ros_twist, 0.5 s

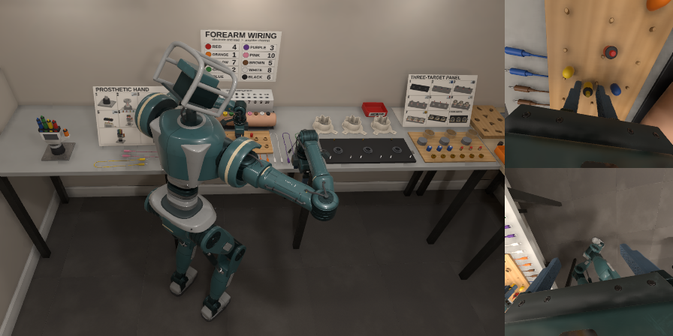R 290 -343 1023, 0 0 -100, -71 -70 0, 110. L 485 117 834, 0 0 -100, 79 62 0, 28. Base. Camera -728 -755 2120, 60 38 -71, 59 -81 6

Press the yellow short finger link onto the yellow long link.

right_twist: {linear: {x: 0.000, y: 0.000, z: 0.000}, angular: {x: 0.00, y: 0.00, z: 0.00}}
right_gripper: {position: 0.110}
left_twist: {linear: {x: -0.002, y: 0.002, z: 0.004}, angular: {x: 0.00, y: 0.00, z: 0.00}}
left_gripper: {position: 0.000}
cmd_vel: {linear: {x: 0.000, y: 0.000}, angular: {z: 0.000}}
